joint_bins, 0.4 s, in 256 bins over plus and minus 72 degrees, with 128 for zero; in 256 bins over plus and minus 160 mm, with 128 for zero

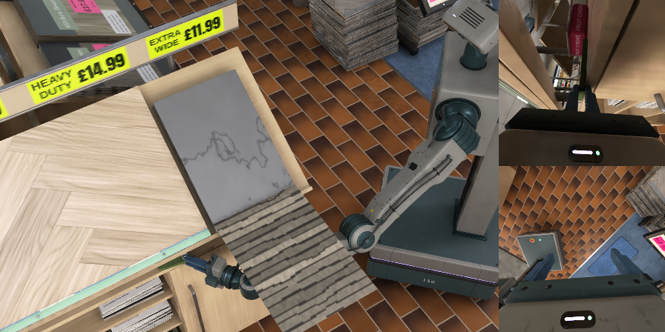R joints 28 108 110 116 -110 21, 353 -529 1022, 0 0 -100, 0 -100 0, 110. L joints 47 45 29 121 -48 -5, 783 720 754, 99 -17 0, 0 0 -100, 11. Torso joints 480. Camera 265 1579 2372, 21 -60 -77, -96 -27 -5

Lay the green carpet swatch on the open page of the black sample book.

128 128 128 128 128 128 255 100 133 168 130 162 148 21 128
